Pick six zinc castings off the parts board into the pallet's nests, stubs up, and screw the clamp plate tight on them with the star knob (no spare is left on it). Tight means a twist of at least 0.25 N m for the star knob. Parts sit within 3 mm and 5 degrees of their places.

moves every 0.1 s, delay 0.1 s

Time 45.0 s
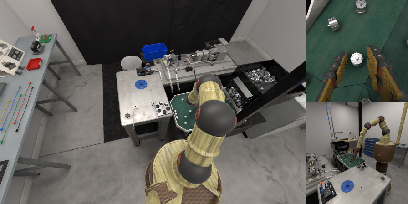C558 R604766407540584538569500427039e562613339

hold
hold
hold
hold
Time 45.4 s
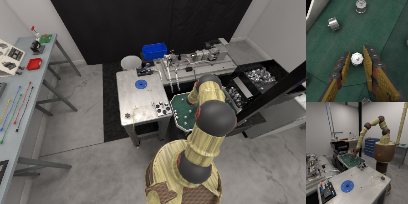C558 R603766407540583538569500427027e562612339

hold
hold
R499492499
R498483498
R497468498
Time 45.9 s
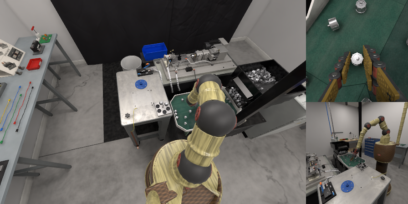C558 R603766407540584538569500427026e562612339

R496457498
R492448498
R485446496500499500500
R472451494500496500500
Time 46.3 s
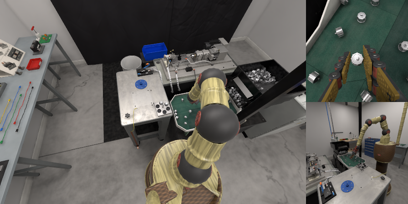C558 R602751407540583538569500427026e560598335

R461460493499494500500
R451473492499492500500
R445484491500490500500e473484492
R442492489500489500500
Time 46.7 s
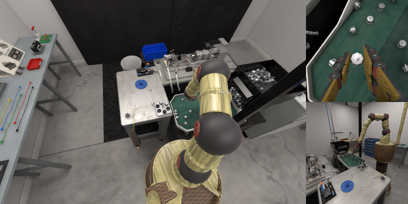C558 R588734405537583541574500433026e552583329

R442493490500488500500
R442494490500488501500
R441494490500488501500
R441493490500488501500
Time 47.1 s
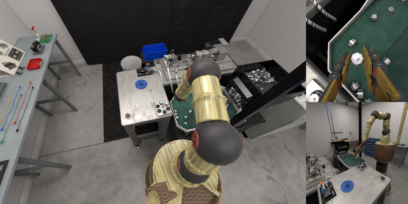C558 R565732402531583546583500445026e541579324

R441494490500487501500
R441494490500487501500
R442494490500487500500
R442495490499487500500
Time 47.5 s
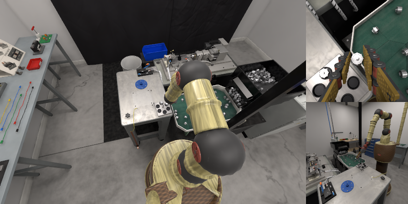C558 R542730399523583551592500460026e531577319

R443497490499487501500
R449505492500488501500
R457514492500491501500
R472517494
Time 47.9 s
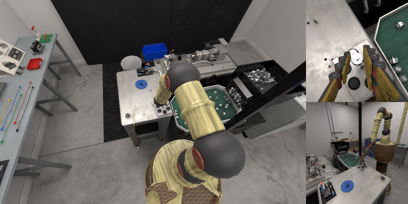C558 R519729396514583554597499476026e522576316

R486514498500498501500
R496507499
R501502499500499501500
hold
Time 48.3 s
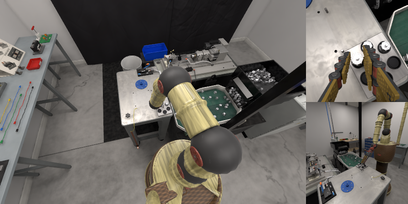C558 R512736394512583554598499480026e518581317

hold
hold
hold
hold
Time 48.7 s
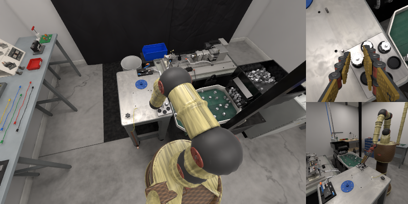C558 R511736394511583554598500480026e518581317

R502499499
hold
hold
hold
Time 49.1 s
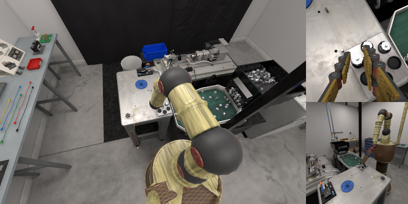C558 R512736394511583554598500480026e518582317

R502503500
R502509500
R502517500
R502520500
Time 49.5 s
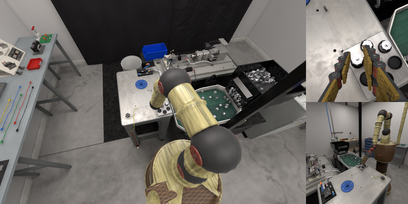C558 R512739394511583554598500480026e518583318

R502518499
R501512499
R501506499
R501504499500500500510
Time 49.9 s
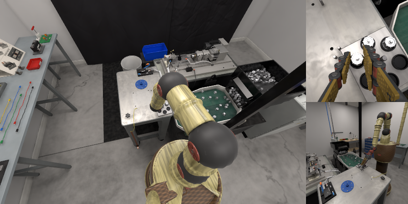C558 R512746394511583554598500480026e517590320

R501502499500500500509
hold
R502500500
hold
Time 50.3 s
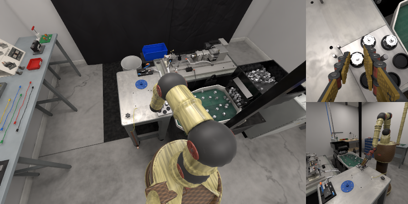C558 R512747395511583554598499480030e517591321

hold
hold
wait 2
R501493499
R501484499
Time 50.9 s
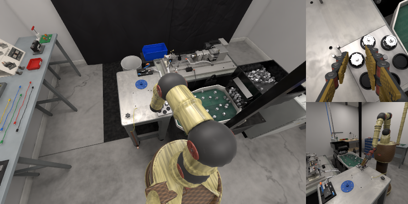C558 R512747395511583554598500480035e517591321

R501470500
R503460499500501500505
R514456499500503500500
R528461499500506500500
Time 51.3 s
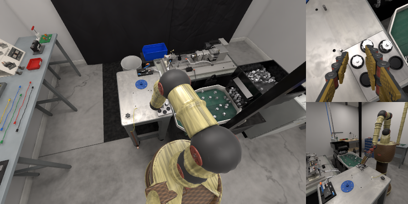C558 R512737394511583554598500480035e518583317

R544477499500509500500
R555494499500512500500
R560504498499513500500
R560504500500513500500
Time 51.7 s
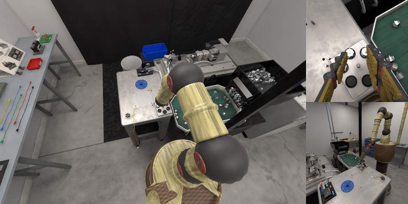C558 R527727394517583553595500469040e526574315

R560504499500513499500
R560505497500514499500
R559504497500514499500
R559504498501514499500
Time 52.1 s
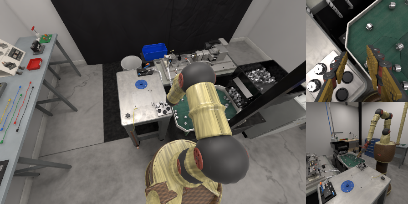C558 R550730393525584548588500453040e535576316

R559504498501513499500
R560505497500513499500
R560504497500513499500
R559504498500513499500
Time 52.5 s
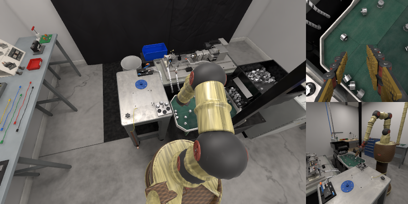C558 R574732393534584543579501438040e545578319

R558505497500513499500
R558504498500512499500
R558504497500512499500
R558504497500511499500
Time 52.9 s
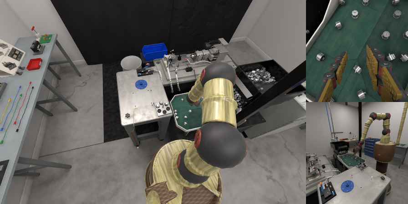C558 R597734392540584537567500426040e556581323

R556510497500511499500
R553515498501510499500e531520517
R544524497500507499500
R534531498500504499500
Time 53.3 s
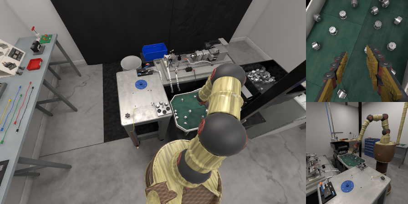C558 R619739391545584531555500417040e568587327

R523537498
R516536498501501499500
R510529498
R506519498
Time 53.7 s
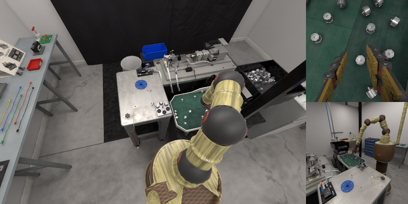C558 R630754391547584528552500415040e575601331

R502508498
hold
hold
hold
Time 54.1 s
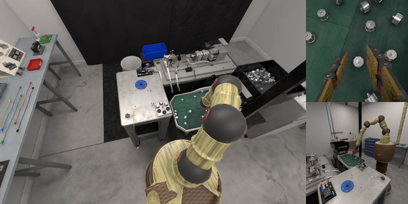C558 R632759390547583529552500415040e577606331

hold
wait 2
R498498498
hold
hold
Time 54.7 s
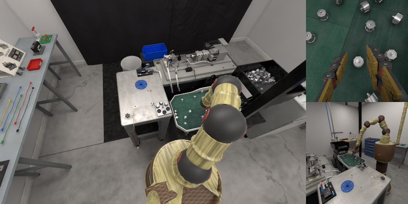C558 R632759390547583529552500415040e577606331

hold
R501502498
R501507497
R501513497
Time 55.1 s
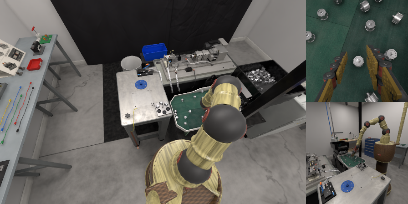C558 R632760390547583529552500415040e577606331

R500516498
R500513499
R499509498
hold
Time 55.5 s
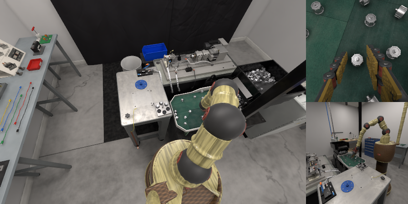C558 R632766390547583529552500415040e578612332

hold
hold
R500498499500500500460
R500499499
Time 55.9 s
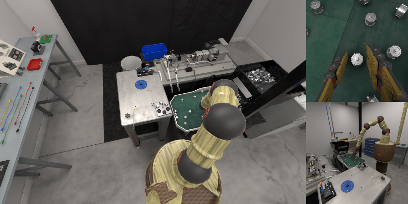C558 R632767390547583529552500415040e578613332

hold
R499499498
hold
hold
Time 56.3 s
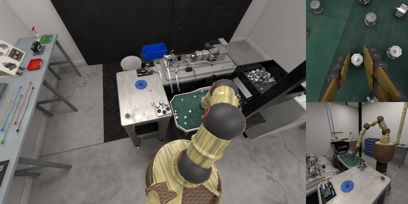C558 R632767390547583529552500415027e578613332

hold
hold
hold
hold
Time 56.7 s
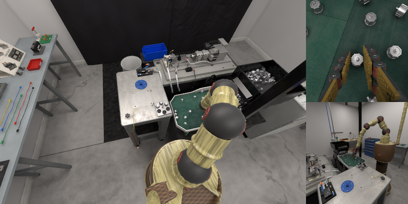C558 R632767390547583529552500415026e578613332

R499491498
R498483498
R497467499
R495455499
R490445499
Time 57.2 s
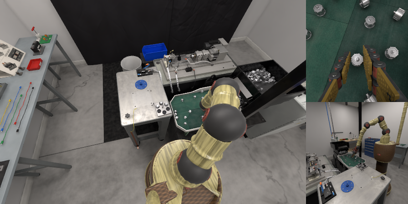C558 R631761389547583529552500415026e577608331

R483445497499499500500
R470451497500496500500
R458462497500493500500
R447476497499491500500
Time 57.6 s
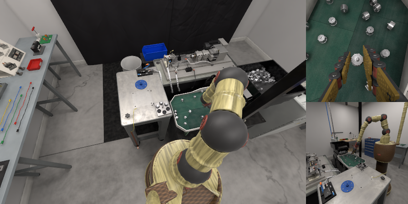C558 R625740390547583530554500416026e571589326

R442486498499490500500
R439493497500489501500
R439495496500488501500
R440494496500488501500
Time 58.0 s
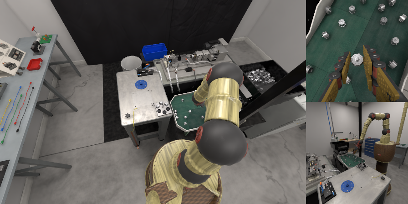C558 R603734389543583536565499424026e559581321

R439494496500487501500
R439494497500487501500
R439495497500486501500
R439495498500486501500
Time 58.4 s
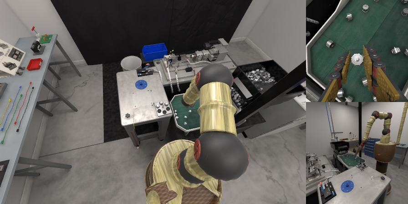C558 R579732389536583543577499436026e547578317

R438494497500486501500
R438494497500486501500
R440497497500486501500
R446505498500487501500
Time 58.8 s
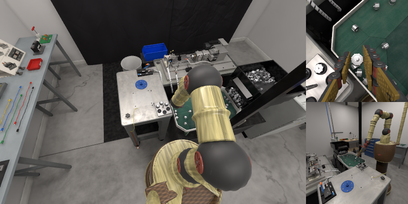C558 R555730388528583548587499451026e537576313

R454513498500490501500
R470517498500494501500
R485515499500497501500
R495508499
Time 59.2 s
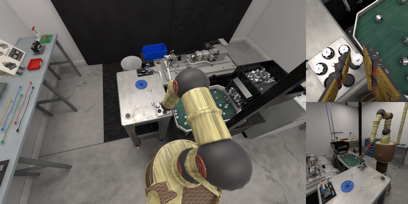C558 R537734388521583552593499463026e529579313

hold
hold
hold
hold
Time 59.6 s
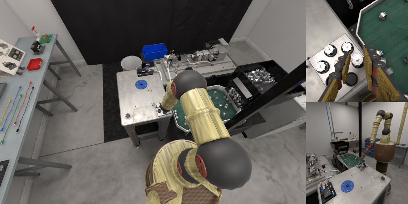C558 R535736388520583552593500464026e529581313

hold
hold
R502499500
hold
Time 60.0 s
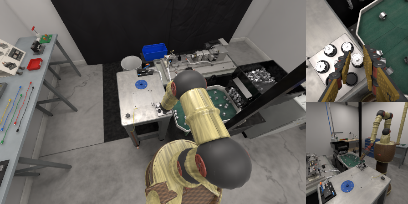C558 R535736388520583552593500464026e529581313

hold
hold
R501504499
R501509499
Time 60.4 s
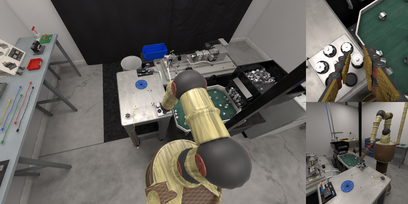C558 R535737388520583552593500464026e529581313

R501517500e498516512
R501520501e497517515
R501519499
R501512500
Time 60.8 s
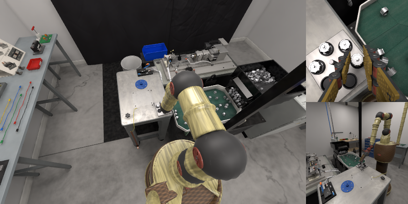C558 R536743388520583551593500464026e528586317

R500506499
R501505498500500500510
R501502499500500500509
hold
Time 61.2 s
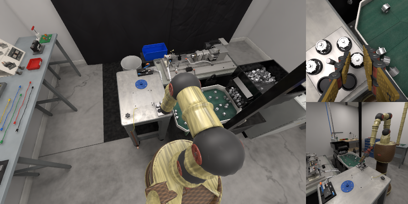C558 R536747388520583552593500464026e528589319

hold
hold
hold
R500499499
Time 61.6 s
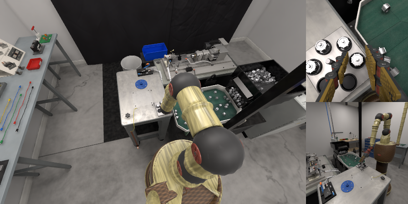C558 R536747388520583551593500464035e528590319

hold
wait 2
R501492499
R501483499
R501468499
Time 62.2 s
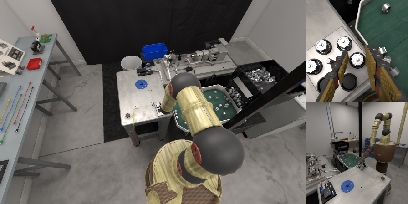C558 R536746388520583551593500464035e528589319

R503458500500500500505
R515456505500503500500
R530464511500507500500
R545481518500510500500
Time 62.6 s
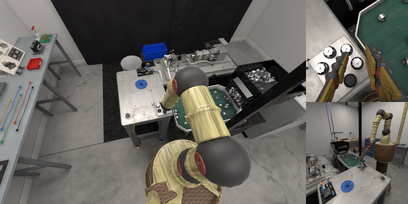C558 R537732389520583552593500463035e530577314

R553497522500511500500
R556505524500512499500
R557505523501512499500
R556505522501511499500
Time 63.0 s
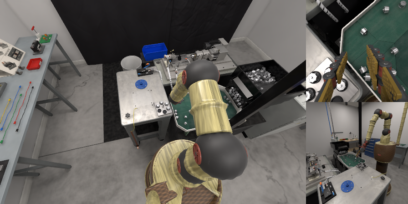C558 R556728397527583548587500450040e538575319

R556505521501511499500
R556504522501511499500
R555505522501510499500
R555506522501509499500
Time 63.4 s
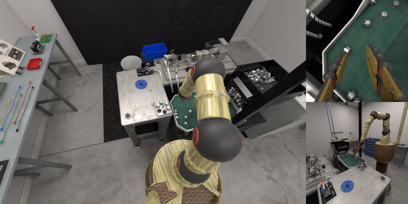C558 R579731406535583544578500438040e548580328

R555505521501509499500
R555505522501509499500
R554505522501508499500
R553509521500507499500
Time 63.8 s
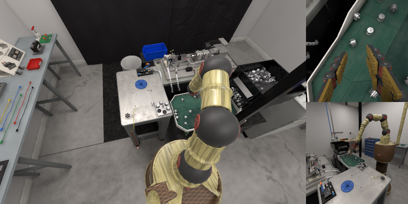C558 R601734415540583540570501428040e559585336

R551514520501507499500
R543523517501505499500
R534531513501503499500
R523536509
